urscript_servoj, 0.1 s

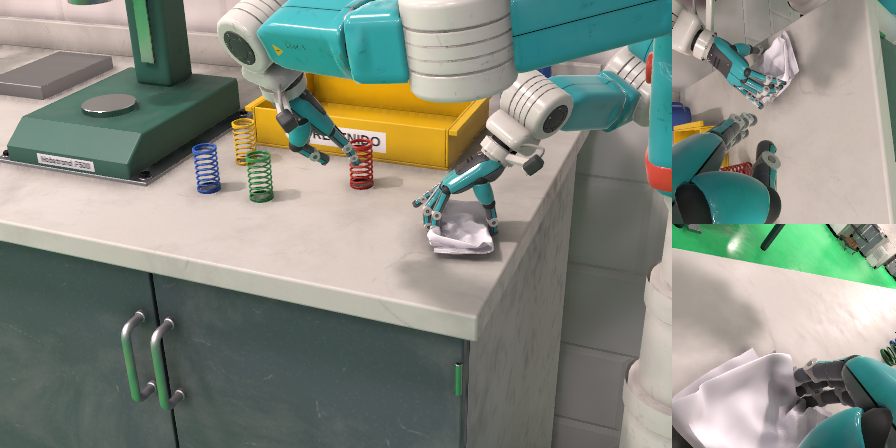R joints 19 15 -62 110 2 -71 48, 260 56 864, -6 15 -99, 93 38 0, 57, tips 3 -3 81, 14 63 83, 3 64 83, -8 65 80, -21 83 54. L joints 83 50 -85 72 110 -77 -115, 394 201 983, 39 4 -92, 55 79 27, 34, tips 21 -54 59, 18 -95 63, 3 -102 67, -6 -25 39, -14 -25 36. Torso joints 429. Camera 6 912 1324, 39 -80 -45, -91 -42 -4
servoj([0.3393, 0.2594, -1.0757, 1.9160, 0.0338, -1.2376, 0.8347]) # right
rq_move(26) # right
set_thumb([0.003, -0.003, 0.081]) # right
set_index([0.014, 0.063, 0.083]) # right
set_middle([0.003, 0.064, 0.083]) # right
set_ring([-0.008, 0.065, 0.080]) # right
set_little([-0.021, 0.083, 0.054]) # right
servoj([1.4459, 0.8745, -1.4785, 1.2634, 1.9116, -1.3455, -2.0003]) # left
rq_move(119) # left
set_thumb([0.021, -0.054, 0.059]) # left
set_index([0.018, -0.095, 0.063]) # left
set_middle([0.003, -0.102, 0.067]) # left
set_ring([-0.006, -0.025, 0.039]) # left
set_little([-0.014, -0.025, 0.036]) # left
set_torso([0.429])

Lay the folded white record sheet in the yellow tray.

servoj([0.3438, 0.2600, -1.0722, 1.9292, 0.0404, -1.2525, 0.8322]) # right
rq_move(36) # right
set_thumb([0.003, -0.001, 0.082]) # right
set_index([0.014, 0.063, 0.082]) # right
set_ring([-0.008, 0.064, 0.080]) # right
set_thumb([0.020, -0.055, 0.059]) # left
set_index([0.018, -0.094, 0.064]) # left
set_middle([0.004, -0.101, 0.068]) # left
